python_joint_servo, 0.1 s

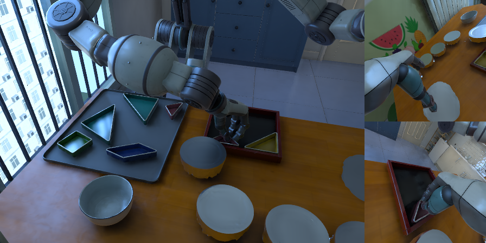R joints 78 -5 -93 76 97 -62 -72, 423 375 35, -2 10 -100, -79 61 7, 0, tips 21 49 152, 30 66 154, 6 68 154. L joints -1 48 54 98 73 -86 -34, 420 764 229, 0 0 -100, -98 18 0, 119, tips 21 13 152, 30 -130 154, 6 -130 154. Torso joints 505. Camera 1086 469 596, -74 -29 -62, -38 93 2
right.servo_j([1.370, -0.095, -1.617, 1.321, 1.699, -1.078, -1.249])
right.gripper.move(0.000)
right.move_thumb(0.021, 0.049, 0.152)
right.move_index(0.030, 0.066, 0.154)
right.move_middle(0.006, 0.068, 0.154)
left.servo_j([-0.017, 0.841, 0.936, 1.712, 1.269, -1.497, -0.596])
left.gripper.move(0.119)
left.move_thumb(0.021, 0.013, 0.152)
left.move_index(0.030, -0.130, 0.154)
left.move_middle(0.006, -0.130, 0.154)
torso.move(0.505)

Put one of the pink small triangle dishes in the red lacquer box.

right.servo_j([1.370, -0.094, -1.616, 1.320, 1.700, -1.080, -1.253])
right.move_thumb(0.023, 0.065, 0.147)
right.move_index(0.029, 0.056, 0.150)
right.move_middle(0.006, 0.062, 0.151)
